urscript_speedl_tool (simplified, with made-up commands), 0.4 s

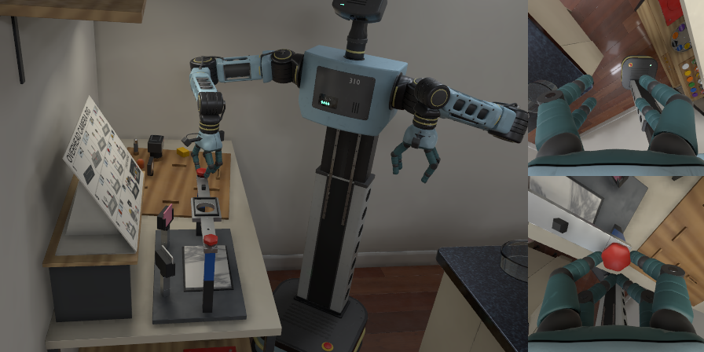R -113 725 1407, 0 100 0, -62 0 78, 31, tips 18 -23 130, 19 24 131, -19 6 130, -19 -4 131. L 455 579 1212, 0 100 0, -89 0 46, 60, tips 19 38 131, 19 -38 131, -19 -37 131, -19 38 131. Base. Camera 978, 4 46 89, 100 -9 0

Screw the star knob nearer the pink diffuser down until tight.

right: speedl(in_tool([0.002, -0.012, 0.000, -0.01, 0.00, 0.74]), a=5)
right: rq_move(218)
right: set_thumb([0.000, 0.000, 0.000])
right: set_index([0.000, 0.000, 0.000])
right: set_middle([0.000, 0.000, 0.000])
right: set_ring([0.000, 0.000, 0.000])
left: speedl(in_tool([0.000, -0.001, 0.000, 0.00, 0.00, 0.00]), a=5)
left: rq_move(117)
left: set_thumb([0.000, 0.000, 0.000])
left: set_index([0.000, 0.000, 0.000])
left: set_middle([0.000, 0.000, 0.000])
left: set_ring([0.000, 0.000, 0.000])
set_base([0.000, 0.000, 0.000])
